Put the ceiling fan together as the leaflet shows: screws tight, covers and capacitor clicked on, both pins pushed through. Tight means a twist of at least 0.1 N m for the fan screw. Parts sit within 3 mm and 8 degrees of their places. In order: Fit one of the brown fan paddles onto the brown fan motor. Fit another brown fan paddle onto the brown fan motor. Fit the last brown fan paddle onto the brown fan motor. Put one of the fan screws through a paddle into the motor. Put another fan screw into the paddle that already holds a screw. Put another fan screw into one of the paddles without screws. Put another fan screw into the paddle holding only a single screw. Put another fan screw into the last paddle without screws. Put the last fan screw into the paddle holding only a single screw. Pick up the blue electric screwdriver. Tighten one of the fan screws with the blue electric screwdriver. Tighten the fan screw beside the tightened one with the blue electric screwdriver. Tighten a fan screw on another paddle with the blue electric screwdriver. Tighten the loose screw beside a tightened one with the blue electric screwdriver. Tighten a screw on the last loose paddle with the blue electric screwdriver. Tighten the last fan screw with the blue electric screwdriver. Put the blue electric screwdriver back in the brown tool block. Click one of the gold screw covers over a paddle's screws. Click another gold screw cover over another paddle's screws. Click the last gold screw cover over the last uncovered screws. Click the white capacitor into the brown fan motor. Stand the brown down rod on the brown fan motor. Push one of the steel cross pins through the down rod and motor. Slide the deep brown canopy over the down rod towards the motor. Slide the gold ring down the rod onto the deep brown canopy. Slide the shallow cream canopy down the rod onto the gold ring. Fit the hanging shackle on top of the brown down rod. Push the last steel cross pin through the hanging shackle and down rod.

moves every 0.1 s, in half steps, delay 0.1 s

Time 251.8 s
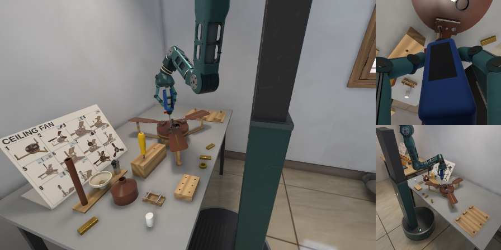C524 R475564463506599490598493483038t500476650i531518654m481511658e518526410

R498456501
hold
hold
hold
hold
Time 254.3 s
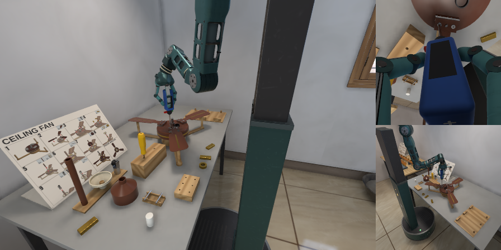C524 R475563463507599488598491482037t500476650i531518654m482511658e517526412

hold
R502514499
hold
hold
R502516499
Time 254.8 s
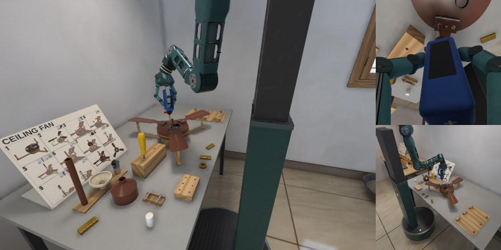C524 R475563464507599488598491483037t500477650i531518654m481511658e517526412

R500516497
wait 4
R502516499
hold
R502518499
hold
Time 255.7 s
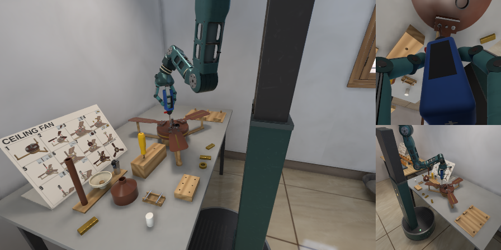C524 R474563464507599488598491483037t500477650i532518653m481511658e516526412

hold
R502520499
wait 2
R500508497
R502498496
R502486496
R504474495
R506456495503500500500
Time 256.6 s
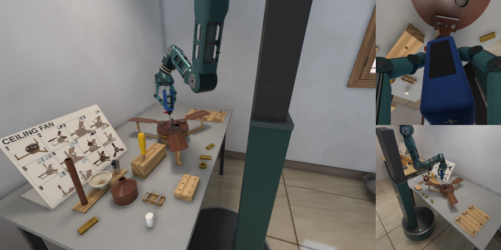C524 R475563463508599486598490483038t500476650i532518654m481511658e517526412

R510442497510494500500
R515444506523476498500
R523478510531460492500
R513496520536450488500
R502498526537448490500
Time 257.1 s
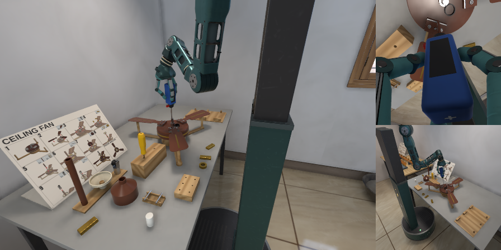C524 R479554466513599510599487506037t500476651i531518654m482510658e517526411

R495494526537446490500
R492490526537446490500
R487486522536446488500
R483486520534446489500
R476486518534444489500
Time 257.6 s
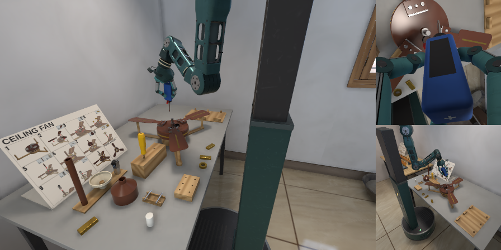C524 R476552473508588547584469545037t500476651i531518654m482510658e519526406

R472484519534444489500
R467484512533444488500
R463482507533444488500
R461480501533444488500
R460480497533444488500
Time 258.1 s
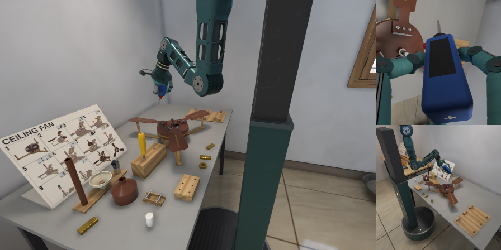C524 R466547477486570570549444566037t500476651i531518654m482510658e520527403

R458482491532444486500
R458484487532442486500
R458484484532442486500
R459486478531442485500
R459486471531444485500
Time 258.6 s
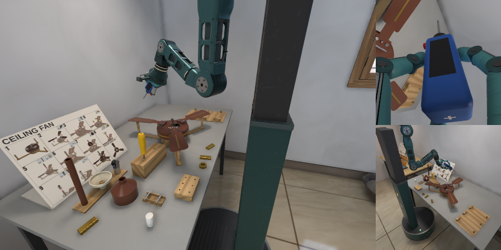C524 R454543474456553572506421561037t500476651i531518654m482510658e523527400

R458486467528444484500
R458490464528444484500
R460494463528442484500
R465498456530442483500
R469500455530442483500
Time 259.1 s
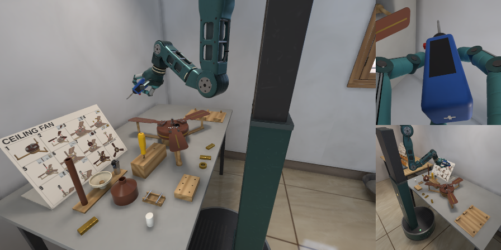C524 R443541464429544555468411532037t500476651i531518654m482510658e524527399

R475504453528444481500
R480508453527444480500
R481510452527444480500
R485512449526442481500
R492514449526442481500
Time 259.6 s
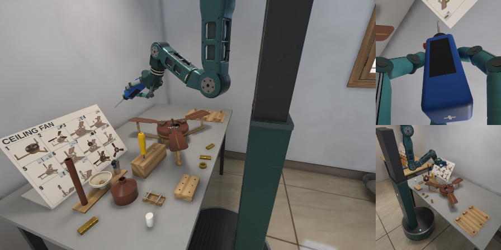C524 R437543451416548526448416487037t500476651i531518654m482510658e526527398

R496518448527442480500
R500520450526444478500
R504522452528444477500
R509524456528444477500
R513526458525444477500
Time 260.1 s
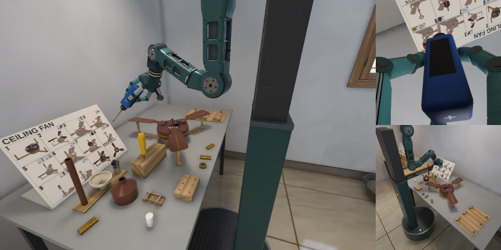C524 R437549437422562496452436441037t500476651i531518654m482510658e527527398

R518526464525444477500
R522526469527446475500
R525528474527446475500
R526528478525444474500
R526526485525444474500
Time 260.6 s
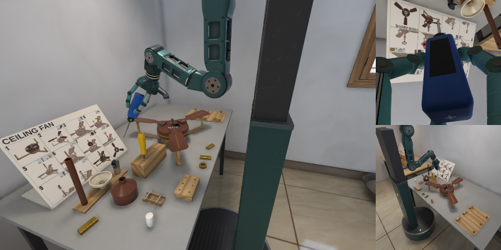C524 R444557429445581479478462410037t500476651i531518654m482510658e527527398

R527524490527446473500
R529524496527446473500
R528522501526446471500
R529520509526448471500
R526520515524450472500
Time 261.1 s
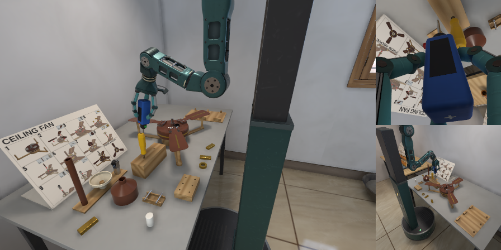C524 R452564428479596481518485403037t500476651i531518654m482510658e526527399

R519526518519460478500
R509528518514474485500
R504518512508486491500
hold
R502498499500500500500
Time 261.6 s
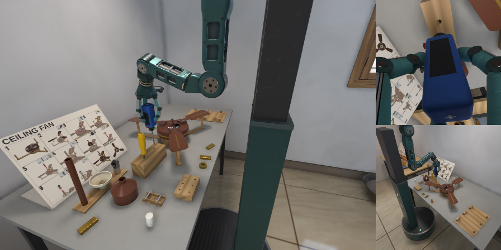C524 R455570432495599489538492408037t500476651i531518654m482510658e525527400

R502498499
hold
R501502502496498501500
R500506500490494503500
R500508500488494504500
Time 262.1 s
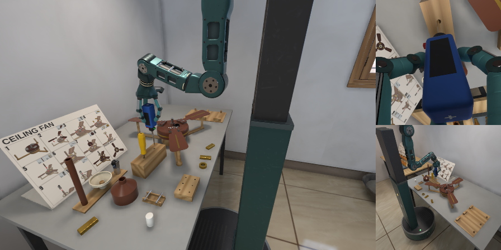C524 R455571432494599485540489409037t500476651i531518654m482510658e525527400

R502506499491496502500
R502504499496498501500
hold
hold
hold
hold
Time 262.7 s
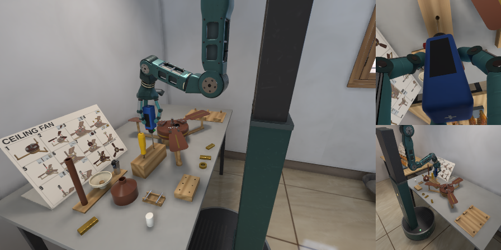C524 R455572432493598481542486410037t500476651i531518654m482510658e525527400

R500496500
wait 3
R500504500
R498512501
R500516500
R500514500
